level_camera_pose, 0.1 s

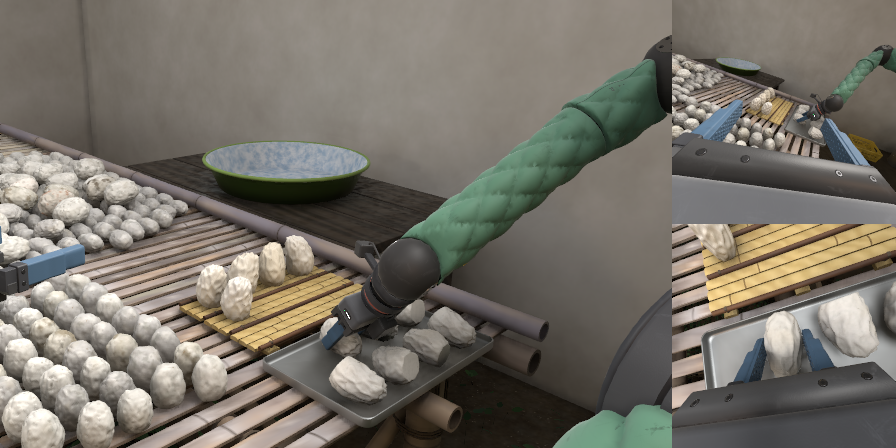R 31 526 981, -42 78 47, 74 0 67, 50. L -308 256 648, 44 7 90, 90 -1 -44, 110. Camera 561, 1 32 95, 100 -4 0
R508631495458578547574500567050 L423564412544507590590499456110

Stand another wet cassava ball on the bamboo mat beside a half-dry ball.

R508632495458577547574500567047 L423564412543507590590499457110
